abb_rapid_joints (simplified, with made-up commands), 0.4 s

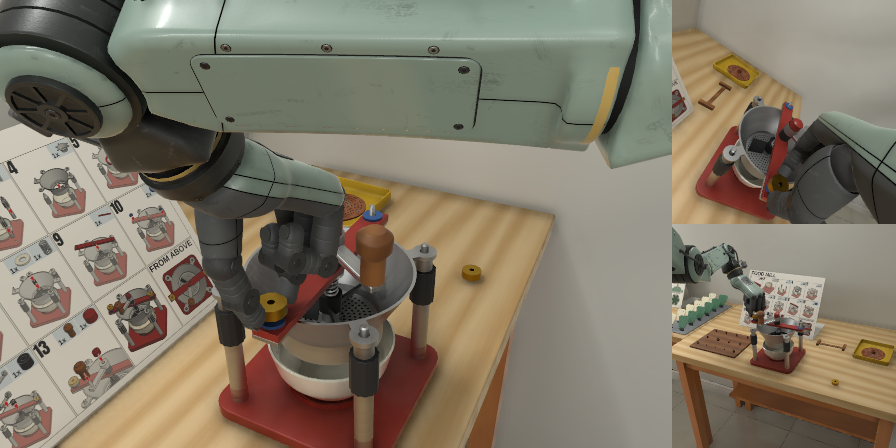R joints -27 43 46 -33 -106 114, 670 174 190, 0 0 -100, -2 -100 0, 9, tips 20 37 148, 21 76 150, 8 54 76, -13 52 67. Torso joints 840. Base. Camera 387 444 482, 54 -68 -50, -79 -61 -2
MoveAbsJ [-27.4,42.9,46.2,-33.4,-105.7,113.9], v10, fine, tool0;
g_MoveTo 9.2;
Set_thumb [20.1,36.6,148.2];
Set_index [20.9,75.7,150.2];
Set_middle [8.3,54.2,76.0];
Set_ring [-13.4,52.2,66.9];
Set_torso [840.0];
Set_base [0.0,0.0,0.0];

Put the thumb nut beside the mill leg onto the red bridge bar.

MoveAbsJ [-27.9,37.4,56.3,-36.2,-103.0,101.5], v150, fine, tool0;
g_MoveTo 11.9;
Set_thumb [19.7,34.5,148.3];
Set_index [20.9,77.3,150.2];
Set_middle [8.3,53.4,76.6];
Set_ring [-13.3,52.2,66.8];
Set_base [0.1,0.0,0.0];
